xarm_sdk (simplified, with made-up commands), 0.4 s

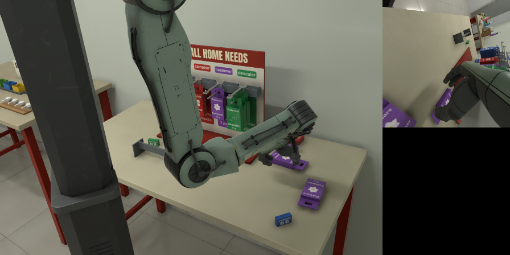R 483 178 847, 51 18 -84, -61 77 -21, 71, tips 19 11 149, 31 101 150, 8 101 150, -13 49 80. Base. Camera -78 -659 1522, 26 84 -47, 94 -34 -9
arm.set_servo_cartesian([483.1, 178.4, 846.5, -166.3, 30.2, -134.5])
arm.set_gripper_position(525)
arm.move_thumb(19.2, 11.0, 148.6)
arm.move_index(31.2, 100.9, 150.0)
arm.move_middle(8.3, 101.4, 149.5)
arm.move_ring(-13.4, 48.6, 79.7)
base.move(0.0, 0.0, 0.0)

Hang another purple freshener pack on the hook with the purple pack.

arm.set_servo_cartesian([517.4, 116.3, 838.5, -171.1, 15.2, -138.1])
arm.set_gripper_position(528)
arm.move_thumb(19.2, 11.1, 148.6)
arm.move_index(31.2, 101.1, 150.0)
arm.move_middle(8.3, 101.6, 149.6)
arm.move_ring(-13.4, 48.6, 79.8)
base.move(0.1, 0.0, 0.0)
